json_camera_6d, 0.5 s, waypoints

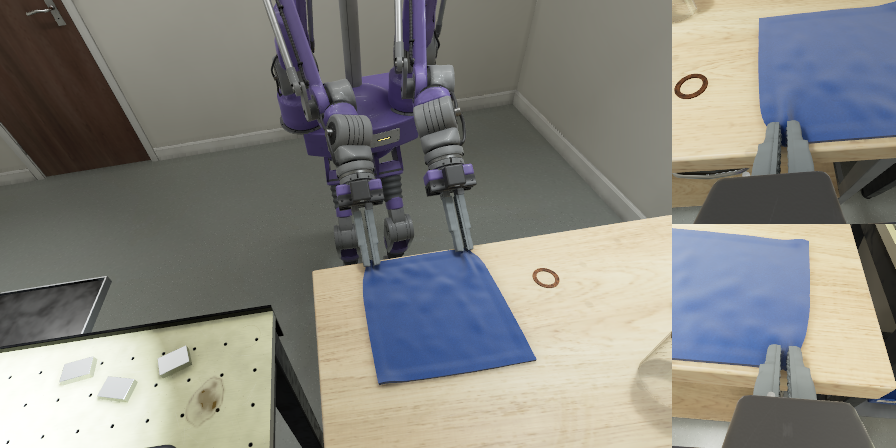R 62 62 660, 16 97 -18, -99 16 0, 6. L 223 36 659, 16 97 -17, -99 16 0, 5. Camera 682, -12 -70 -70
{"right": {"position": [0.062, 0.062, 0.660], "rotation": [-0.032, -0.176, -0.984, -0.987, 0.162, 0.004], "gripper": 0.006}, "left": {"position": [0.223, 0.036, 0.659], "rotation": [-0.031, -0.171, -0.985, -0.987, 0.160, 0.004], "gripper": 0.005}}

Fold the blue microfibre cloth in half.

{"right": {"position": [0.054, 0.005, 0.665], "rotation": [-0.017, -0.070, -0.997, -0.987, 0.163, 0.005], "gripper": 0.000}, "left": {"position": [0.214, -0.022, 0.663], "rotation": [-0.018, -0.069, -0.997, -0.987, 0.162, 0.007], "gripper": 0.000}}
